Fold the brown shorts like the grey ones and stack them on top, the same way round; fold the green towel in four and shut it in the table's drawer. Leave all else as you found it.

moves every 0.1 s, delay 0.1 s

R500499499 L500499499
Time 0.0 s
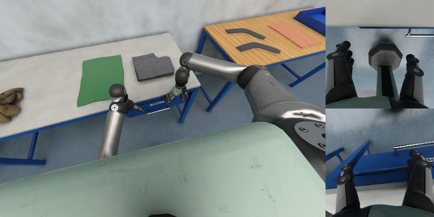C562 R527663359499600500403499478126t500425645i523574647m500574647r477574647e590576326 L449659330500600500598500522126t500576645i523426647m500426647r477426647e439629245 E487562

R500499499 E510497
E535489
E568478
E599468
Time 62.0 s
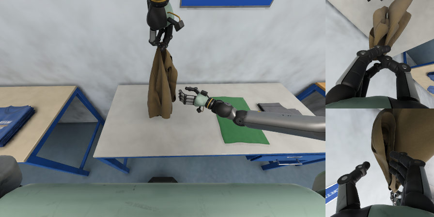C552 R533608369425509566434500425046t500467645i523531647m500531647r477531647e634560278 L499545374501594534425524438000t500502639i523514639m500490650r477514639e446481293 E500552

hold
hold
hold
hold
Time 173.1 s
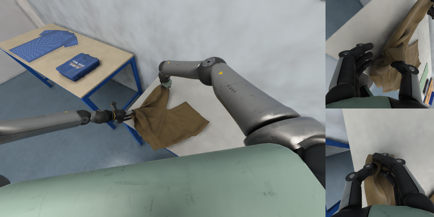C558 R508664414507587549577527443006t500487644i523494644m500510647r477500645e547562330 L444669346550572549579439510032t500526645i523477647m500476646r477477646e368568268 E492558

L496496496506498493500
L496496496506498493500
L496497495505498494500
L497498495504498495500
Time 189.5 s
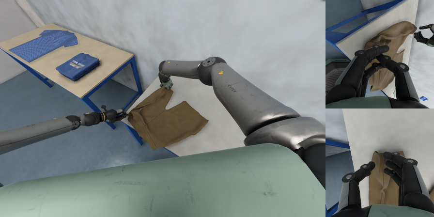C558 R508664414507587550577527443030t500477644i523519646m500524647r477520646e547562330 L432669348556564552558424531000t500500641i523511640m500490648r477510639e365570261 E492558

Rt500495500i500508500m500503500r500506500 Lt500482488
hold
Rt500501500i500501500m500499500 Lt500484489i500499500r500499500
Lt500485491i500498501m500521491r500498501
Lt500486491
Lt500485490i500499500
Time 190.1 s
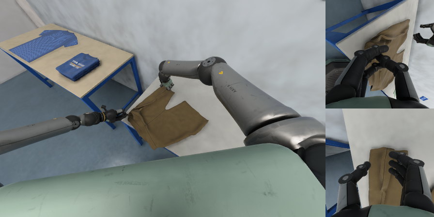C558 R508664414507587550577527443042t500469645i523529647m500529647r477529647e547562330 L432669348557564552558424531000t500499641i523508641m500489649r477508641e365570261 E492558

Lt500487492i500499501m500520491r500499501
Lt500487491
hold
Lt500488492i500499500r500499500
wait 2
Lt500486491i500501500m500521491r500501500
Lt500484489i500502499m500522490r500502499
Lt500485490
Lt500488492i500499500m500520491r500499500
Lt500489493m500519492r500498501
Lt500488492i500499501m500520491r500499501
Lt500486491i500501500m500521491r500501500
Lt500487491i500501500r500501500
Lt500489493i500499501m500519492r500499501
Lt500490494i500498501m500518492r500498501
hold
Lt500491494
hold
Lt500490493
Lt500488493m500519492
Lt500487491i500501499m500520491r500501499
hold
Lt500487492
Lt500485490i500502499m500522490r500502499
Lt500484489i500502499r500502499
Lt500486490m500521490
Lt500488492i500499500m500520491r500499500
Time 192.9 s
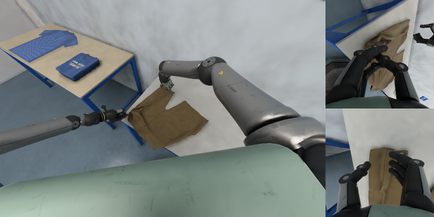C558 R508664414507587550577527443042t500469645i523529647m500529647r477529647e547562330 L432669348557564552558424531000t500498640i523508641m500489649r477508641e365570261 E492558

Lt500489493i500499501r500499501
Lt500488492m500521491
Lt500487491i500501500r500501500
Lt500489493i500499500m500519491r500499500
Lt500491494i500499501m500519492r500499501
hold
Lt500489493i500500501m500520491r500500501
Lt500489494m500519492
Lt500491494i500499500m500518492r500499500
Lt500493496i500498500m500517493r500498500
Lt500495497i500497501m500516494r500497501
Lt500490494i500499500m500518492r500499500
Lt500487492i500502499m500520491r500502499
hold
Lt500488492
Lt500492495i500499501m500517493r500499501
Li500498501r500498501
hold
R502499497 L501499498t500493496
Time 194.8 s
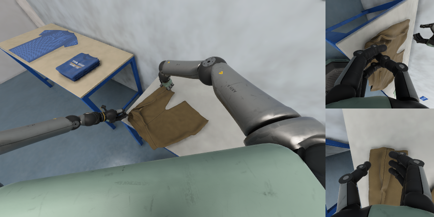C558 R508664414507587550577527443042t500469645i523529647m500529647r477529647e547562330 L432669348556564552558424531000t500498640i523506642m500489649r477506642e365570261 E492558

R502499496 L502499497t500491495i500500499m500518493r500500499 B502500500
R502499495 L502499495t500490494i500501499m500518492 B504501500
R502499494 L502500494r500501500 B506501500
R503499493 L502500494t500488492i500502499m500520491r500502499 B507501500
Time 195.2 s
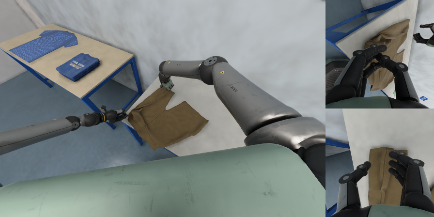C558 R509664412507587550577527443042t500469645i523529647m500529647r477529647e549561331 L433669347557564552558424531000t500498641i523506642m500489649r477506641e365570260 E492558

R503499492 L503499492 B508501500
R504499490 L503499490t500490494i500500501m500518492r500501500 B509501500
R504499488 L504499488t500489493i500500501m500519491 B511501500
R504499488 L504499488t500490494 B512501500
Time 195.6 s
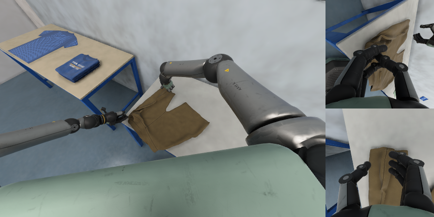C558 R510664408507586550577527443042t500469645i523529647m500529647r477529647e553559332 L434669343556564552558424531000t500498640i523507642m500489649r477507641e364570258 E492558

R504500487 L504499487t500493496i500499501m500517493r500498501 B513502500
R504500487 L504499487t500494496i500498500m500516493 B513502499
R504499486 L504499486t500494497i500498501r500497501 B514502499
R505498485 L505499485t500493496i500499500m500517493r500499501 B515502500
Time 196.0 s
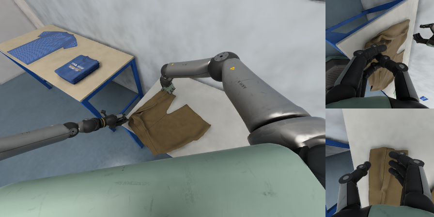C558 R511664403507587550577527443042t500469645i523529647m500529647r477529647e558558332 L435669337556564552558424531000t500499641i523505642m500489649r477505642e363570254 E492558

R505499484 L505499484t500489493i500501499m500519491r500501499 B515502500
R505499484 L505500483t500491494i500501499m500518492r500501499 B516502500
R505500484 L506500484t500491494 B516502500
R505500484 L505499484t500488492i500502499m500520491r500502499 B516502500
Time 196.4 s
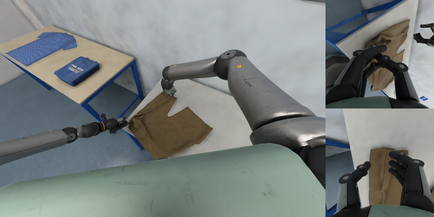C558 R513664396507587550577527443042t500469645i523529647m500529647r477529647e562556332 L437669331556564552558424531000t500498640i523506642m500489649r477506642e361569251 E492558

R505499484 L504499484t500487492i500503499m500521491r500503499 B516502500
R505499484 L505499484t500487492 B516502500
R506499484 L506499484t500489493i500501500m500520491r500501500e499498497 B516502499
R505499485500499500500 L505499485t500494497i500497502m500517493r500497502e499498497 B516501499
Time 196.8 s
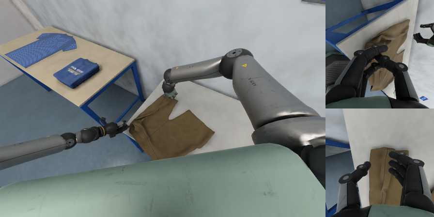C558 R514664389507587549577527443042t500469645i523529647m500529647r477529647e566556332 L439670324557564552558424531000t500497640i523508641m500489649r477508641e360568248 E492558

R505499486 L504499485t500496497i500496502m500516493r500496502e499499496 B515501500
R505500486 L504500486t500497498i500496502r500496502 B514502500
R504499486 L505499486i500497501m500515494r500497501 B513502500
R503499487 L504499487t500491494i500501499m500518492r500501499 B513502500
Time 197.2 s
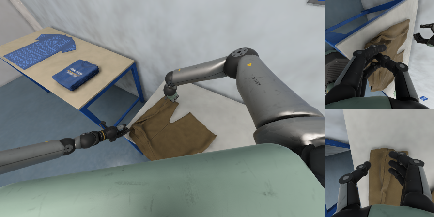C558 R516664383506587550578527443042t500469645i523529647m500529647r477529647e570555332 L440669318556564552558424531000t500499641i523505643m500489649r477505643e360568245 E492558

R503499489 L503499489t500488493i500503498m500519491r500503498 B511501500
R504499490 L503499490t500486492i500504498m500520491r500504498 B510501500
R504499490 L504499490t500486491i500504498m500521490r500504498 B509501500
R503500492 L504499492t500490494i500501500m500519492r500501500 B508501500
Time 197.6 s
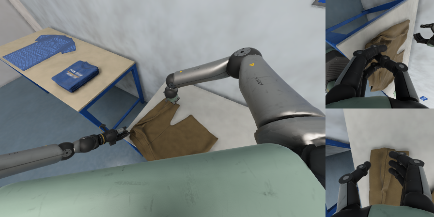C558 R517664379506587550578527443042t500469645i523529647m500529647r477529647e572555331 L441669313556564552558424531000t500497640i523508641m500489649r477508641e359567243 E492558

R502500494 L503499493t500495497i500497502m500517493r500497502 B506501500
R502499494 L502499494i500496502m500516493r500496502 B505501500
L501499496t500497498i500496502r500496502
R501499497 Lt500495498r500498501 B502500500
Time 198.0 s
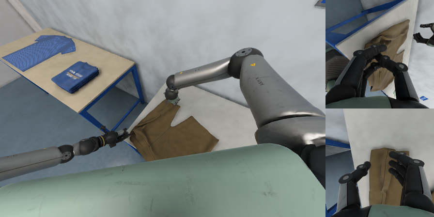C558 R517664377506587550578527443042t500469645i523529647m500529647r477529647e572555331 L442669311557564552558424531000t500498640i523505643m500489649r477505643e359567242 E492558

Lt500493496i500500499m500517493r500501500
Lt500491495i500502499m500518492r500502499
L501500499t500493496i500501500m500517493r500501500
Lt500493496r500500499
